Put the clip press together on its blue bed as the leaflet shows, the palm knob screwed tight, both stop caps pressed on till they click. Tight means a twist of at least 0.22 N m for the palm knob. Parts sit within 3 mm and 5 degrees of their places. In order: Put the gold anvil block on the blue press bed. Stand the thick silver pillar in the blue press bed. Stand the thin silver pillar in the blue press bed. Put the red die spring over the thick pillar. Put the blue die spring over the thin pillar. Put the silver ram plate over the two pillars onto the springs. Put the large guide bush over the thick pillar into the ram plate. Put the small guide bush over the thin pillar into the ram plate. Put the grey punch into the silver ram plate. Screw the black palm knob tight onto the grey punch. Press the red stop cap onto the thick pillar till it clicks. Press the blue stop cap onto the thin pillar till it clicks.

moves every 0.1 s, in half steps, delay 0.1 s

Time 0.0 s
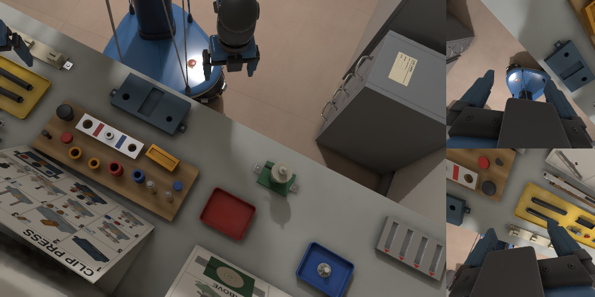C571 R388702368500600500401500486094e399669443 L518702366500600500401500486094e512663443

hold
B502501501
B506505505
B511509510
B516513514
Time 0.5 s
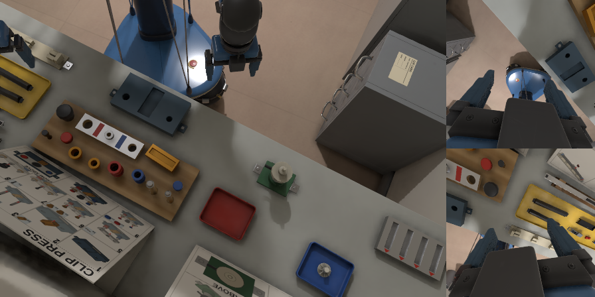C571 R391702365500600500401500485094e402669440 L522702365500600500401500485094e515663442

B522517518
B526521522
B528523524
B530525526
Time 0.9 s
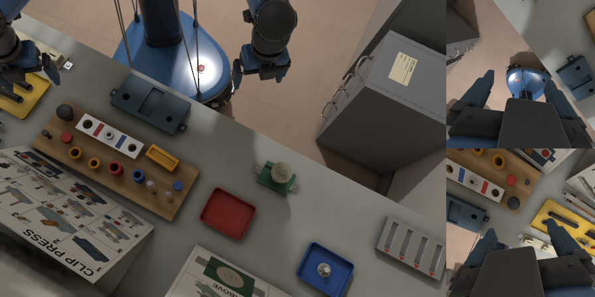C571 R411702351500600500402500478094e416669427 L541702360500600500402500478094e529663437

B531526527
R500498502 B531526527
B530525526
B528523524
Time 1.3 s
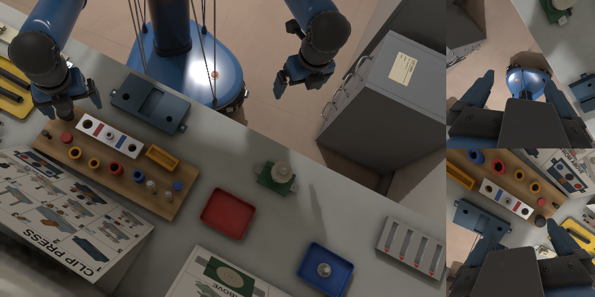C571 R434702338500600500404500471094e430669416 L563702356500600500404500471094e543663432

B525520522
B522517519
B517514515
B512510510
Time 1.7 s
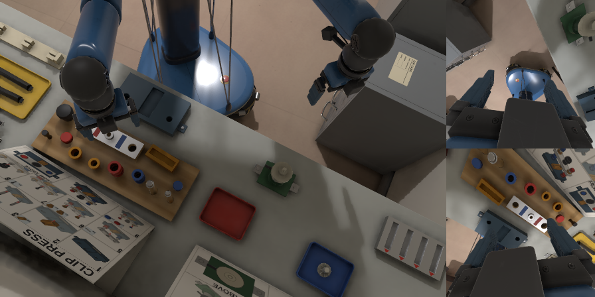C571 R455702328500600500406500465094e447669405 L582703354500600500406500465094e558663429

B506505505
hold
hold
hold
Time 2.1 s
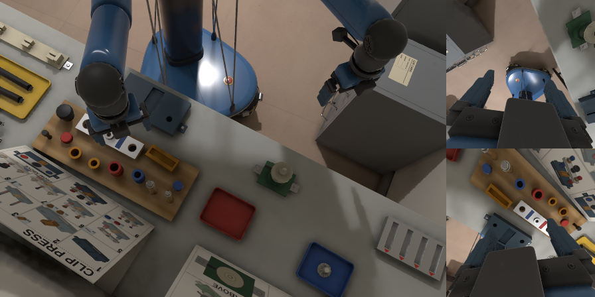C571 R459702326500600500407500464094e452669402 L586702354500600500407500464094e563663428

hold
hold
hold
R506514499500496500460
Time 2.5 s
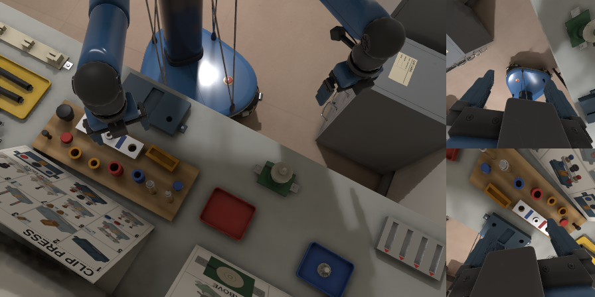C571 R458702326500600500407500464094e452669402 L586702354500600500407500464094e562663428

R510528499500488500460
R520540498500480500460
R530546495500472500500
R538552494500466500500
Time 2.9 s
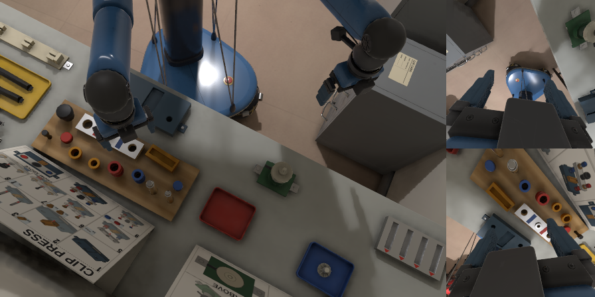C571 R463711325500600500413500450079e453669403 L586702354500600500407500464094e562663428

R539556492500464500469
R541560492500462500500
R539560492498462498500
R536558494498464498500
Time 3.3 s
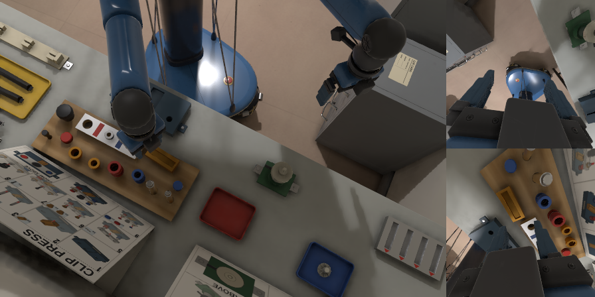C571 R471723324499600501429500430048e455669402 L586702354500600500407500464094e562663428

R532554495500468500500
R524550495500478500500
R516544496500486500500
R508526499
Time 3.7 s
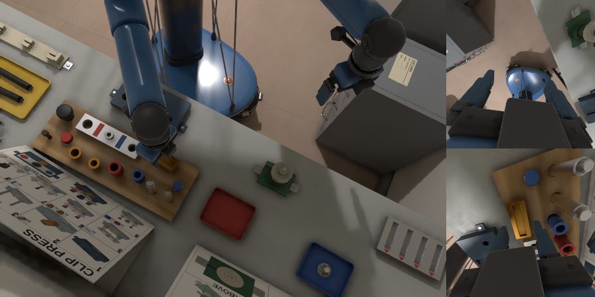C571 R477735323499600501445500417048e457668399 L586702354500600500407500464094e562663428

hold
hold
hold
hold
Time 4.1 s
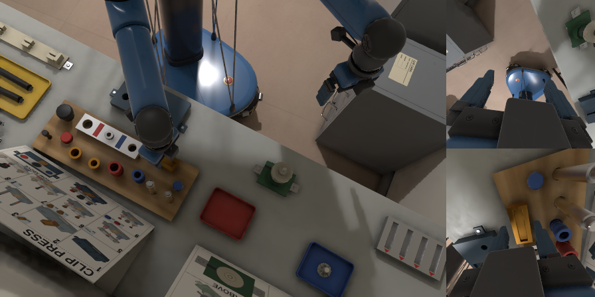C571 R478737323499600501446500416048e457668399 L586702354500600500407500464094e562663428

hold
R498498500
hold
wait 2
R500510500498500498500
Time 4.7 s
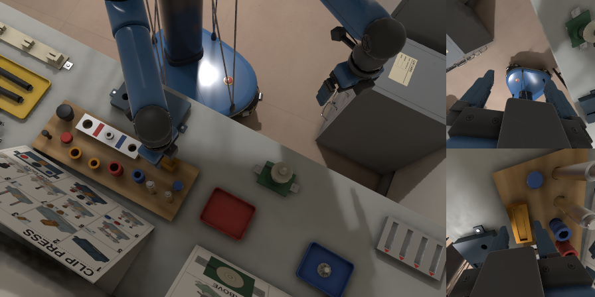C571 R478737323499600500446500416048e457668399 L586702354500600500407500464094e562663428

R498522500
R498526502
R500522502500498500478
R500514500
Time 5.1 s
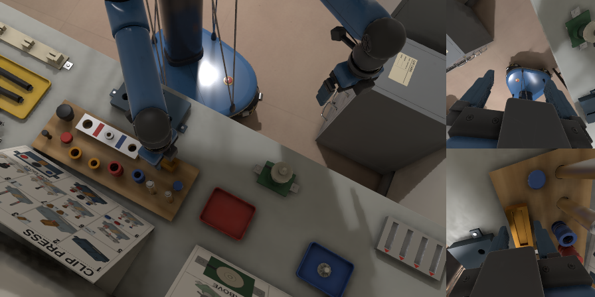C571 R477741323500600500446500416048e457668399 L586702354500600500407500464094e562663428

R500506500500500500500
hold
hold
hold
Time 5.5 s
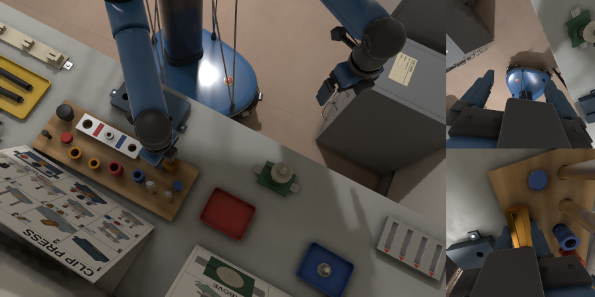C571 R477743323500600500446500416036e457668399 L586702354500600500407500464094e562663428

hold
R500486500
R500472502500502500500
R499462508500510500500
R494460521500520500500
R490466539500538500500
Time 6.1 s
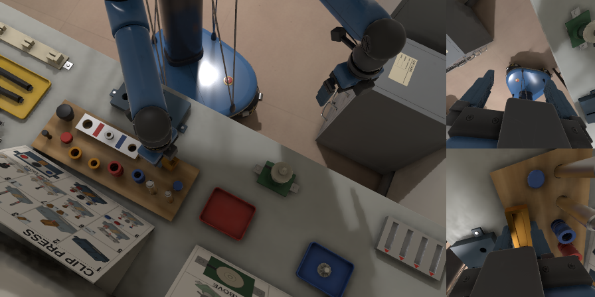C571 R477738323500600500443500418036e457668400 L586703354500600500407500464094e562663428

R488476554500554500500
R485488566500564500500
R483494570500570500500
R483500570500572500500
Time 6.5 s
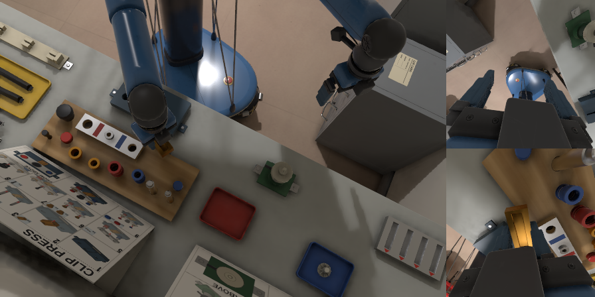C571 R474733334500600500417500445036e454671412 L586702354500600500407500464094e562663428

R483506570500572500500
R483510570500572500500
R483510570500570500500
R485508566500568500500
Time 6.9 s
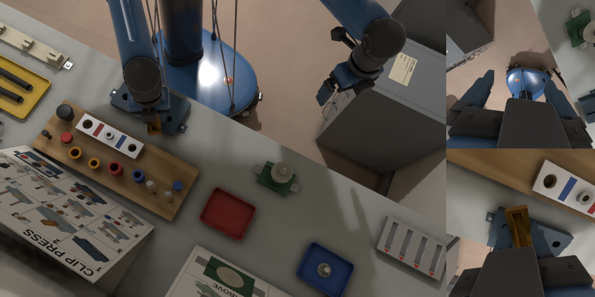C571 R471735350500600499400500498036e450673428 L586702354500600500407500464094e562663428

R486508560500562500500
R491508543500544500500
R495508527500526498500
R497502512502512500500
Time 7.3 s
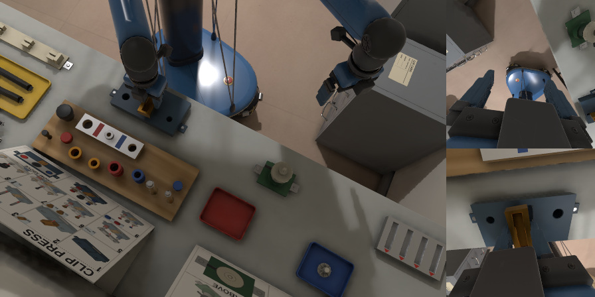C571 R468737363500600499409500541036e446672440 L586702354500600500407500464094e562663428

R498498504502504500500
hold
hold
hold
